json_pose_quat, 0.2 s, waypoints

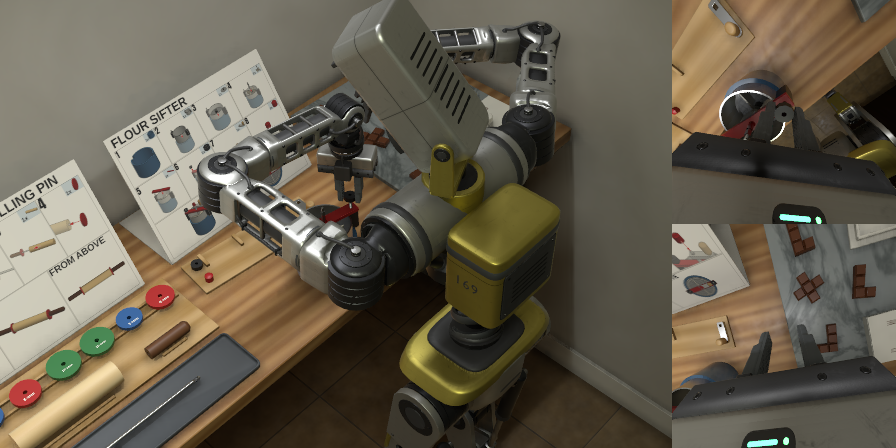R 465 -251 190, 34 -3 -94, -7 -100 0, 36. L 340 -49 165, -1 0 -100, -85 -52 1, 25. Base. Camera -673 900 1475, 53 -47 -71, -71 -71 -6
{"right": {"position": [0.465, -0.251, 0.190], "rotation": [0.007, 0.984, -0.037, 0.173], "gripper": 0.036}, "left": {"position": [0.340, -0.049, 0.165], "rotation": [0.001, 0.872, -0.490, -0.004], "gripper": 0.025}, "base": [0.000, 0.000, 0.000]}

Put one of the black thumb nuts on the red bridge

{"right": {"position": [0.465, -0.251, 0.191], "rotation": [0.008, 0.984, -0.031, 0.174]}, "left": {"position": [0.341, -0.049, 0.157], "rotation": [0.001, 0.868, -0.496, -0.001], "gripper": 0.000}, "base": [0.000, 0.000, -0.001]}
